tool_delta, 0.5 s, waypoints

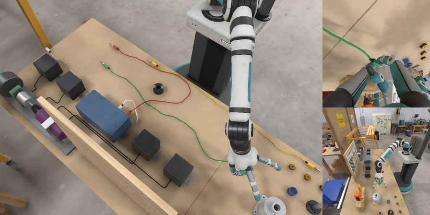R 323 944 244, 29 92 -27, 68 -40 -62, 158, tips 0 28 99, 13 -2 145, 69 95 129, -69 95 130, -12 -3 146. Base. Camera 1008, 1 88 48, 100 -1 0

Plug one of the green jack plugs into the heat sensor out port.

R500475488500495511499t500500500i491501495m500500500r500499500l507500497 B500500500
